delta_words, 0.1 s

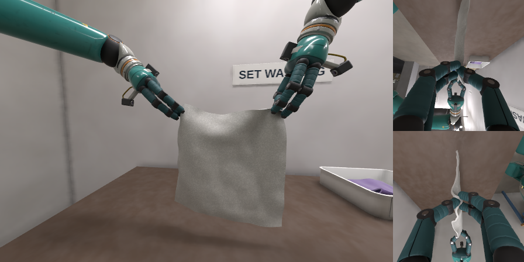R 186 -22 295, -38 92 6, -15 0 -99, 0, tips 0 -6 143, 12 7 146, -12 7 145. L -49 -19 333, 73 67 -12, 16 1 99, 0, tips 0 6 144, 12 -4 145, -12 -8 146. Base. Head 8 5. Camera 306, 0 9 100, 100 0 0

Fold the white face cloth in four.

R down 1 near 1 tipaway 0t500510495i500489495m500490496 L down 1 tipaway 0t500498498i500502499m500506498 B500500500 E500501
